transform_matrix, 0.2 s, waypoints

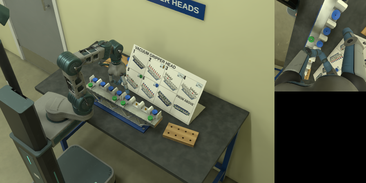R 383 -202 228, 0 -1 -100, 95 -31 1, 0, tips 0 -6 156, 98 0 156, 0 6 157, -98 0 156. Base. Camera -648 -1170 1579, 55 44 -71, 60 -80 -3
matrix: 0.310 0.951 0.003 0.383 0.951 -0.310 -0.006 -0.202 -0.005 0.005 -1.000 0.228; gripper: 0.000; thumb: 0.000 -0.006 0.156; index: 0.098 0.000 0.156; middle: 0.000 0.006 0.157; ring: -0.098 0.000 0.156
base: 0.000 0.000 0.000

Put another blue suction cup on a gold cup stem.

matrix: 0.226 0.974 0.004 0.388 0.974 -0.226 -0.005 -0.151 -0.004 0.005 -1.000 0.229; thumb: 0.000 -0.007 0.155; index: 0.115 0.000 0.145; middle: 0.000 0.004 0.154; ring: -0.117 0.000 0.144
